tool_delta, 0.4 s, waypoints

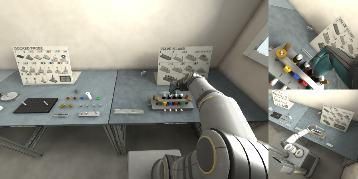R 234 447 429, -1 100 1, -2 -1 100, 0, tips 18 37 68, 15 40 104, 5 36 62. Base. Camera 550, 0 69 72, 100 0 0

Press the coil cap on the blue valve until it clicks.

R500499503501500500500t500500500i500501500m500500500 B500500500
